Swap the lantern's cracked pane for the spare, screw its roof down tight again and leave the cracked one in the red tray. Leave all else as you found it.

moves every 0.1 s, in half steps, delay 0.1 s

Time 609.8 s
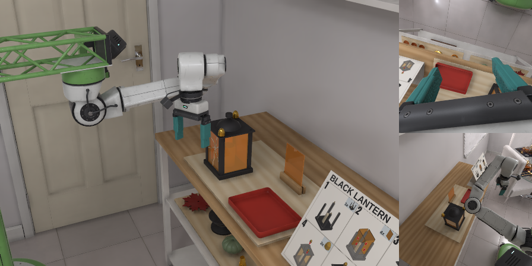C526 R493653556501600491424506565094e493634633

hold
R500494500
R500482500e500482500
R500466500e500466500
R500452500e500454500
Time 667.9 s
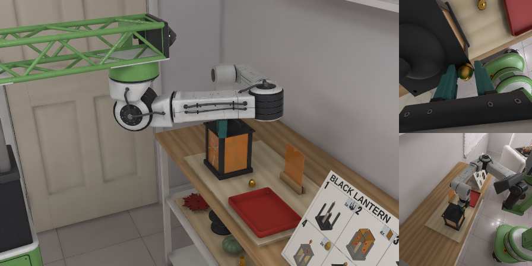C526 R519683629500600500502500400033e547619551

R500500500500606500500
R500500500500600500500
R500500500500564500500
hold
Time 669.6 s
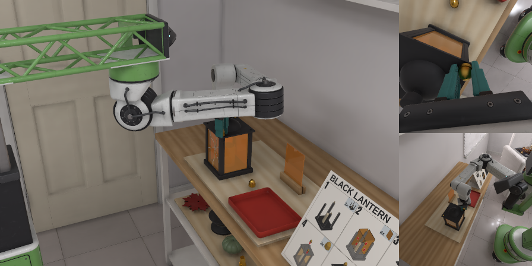C526 R519683629500600500466500406024e546618551

R498500500500392500500
R498500500500392498500
R498500500500392498500
R498500500500392500500
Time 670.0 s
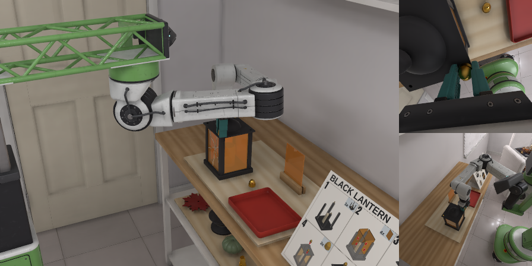C526 R519683629500600500533500406024e546618551

R498500498500392500500e500512500
R498500498500394500500
R498500498500394500500
R498500498500392500500
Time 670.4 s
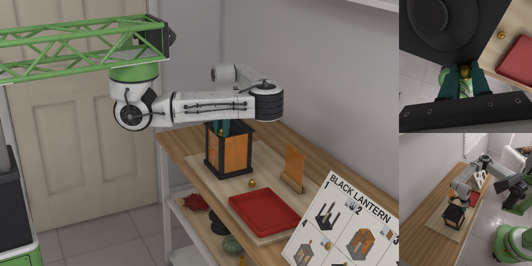C526 R519683629500600500594500465024e547619551

R500500498500392500500
R500500498500394500500
R500500498500394500500
R500500498500392500500
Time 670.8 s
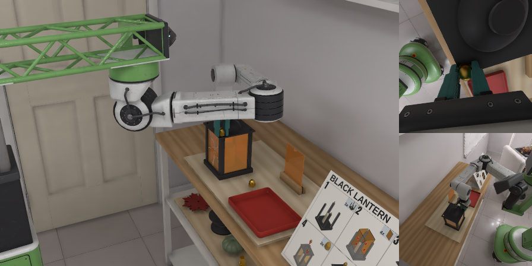C526 R519683629500600500594500533024e547620551

R500500498500392500500
R500500500500394500500
R500500500500394500500
R500500500500394500500
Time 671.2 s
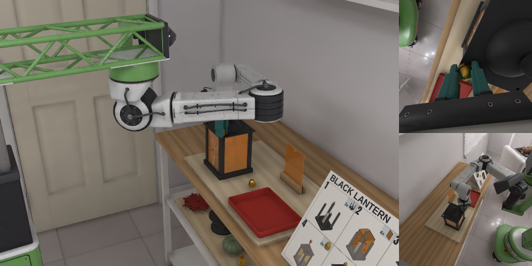C526 R519683629500600500543500590024e547620551

R500500498500394500500e500510500
R500500498500394500500
R500500500500394500500
R500500500500394500500
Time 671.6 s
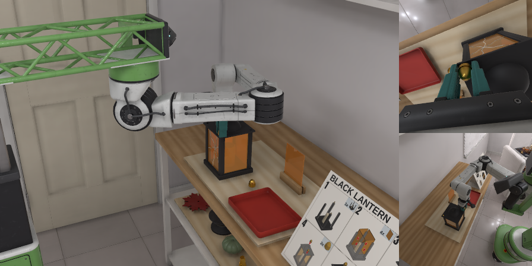C526 R519683629500600500458500591024e547621551

R500500500500394500500
R500500500500394500500
R500500500500392500500
R500500500500416500500
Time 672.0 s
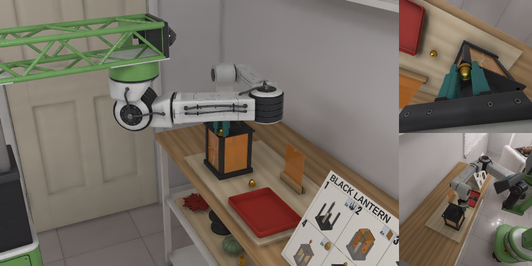C526 R519683629500600500406500534024e547621551

R500500500500458500500
hold
hold
hold
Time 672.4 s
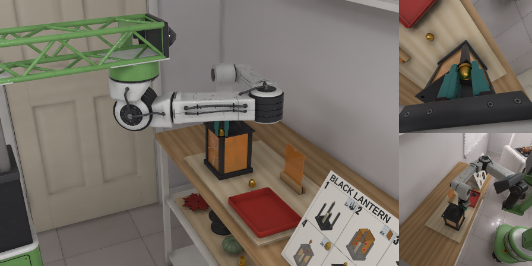C526 R519683629500600500400500506024e547621551

R500500500500500500514
R500500500500500500509
hold
hold
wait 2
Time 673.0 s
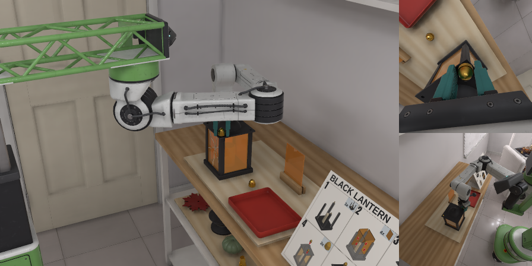C526 R519683629500600500400500506033e547621551

R498498500500524500500
R498498500500566500500
R500500500500596500500e500506500
R500500498500604500500
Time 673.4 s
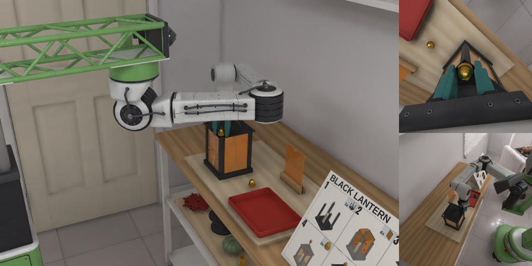C526 R519683629500600500407500537033e547621551

R500500500500606500500
R500498500500606500500
R500500500500606500500
R500500498500606500500
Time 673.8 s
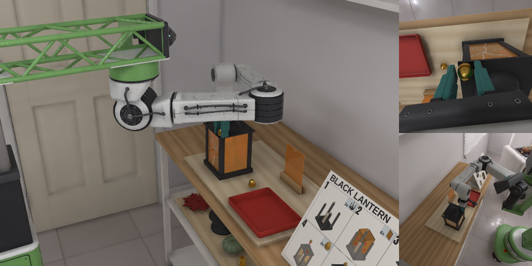C526 R519683629500600500460500592033e547621551

R500500500500606500500
R500498500500608500500
R500498500500608500500e500504500
R498500500500606500500
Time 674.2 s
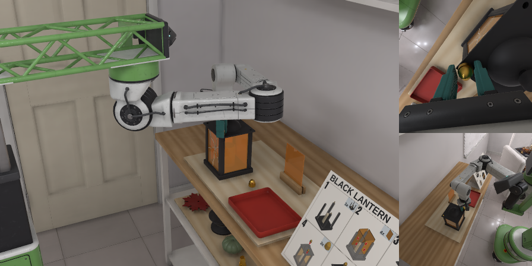C526 R519683629500600500537500593033e547620551

R500500500500606500500
R500500500500606498500
R500498500500606498500
R498500500500606500500
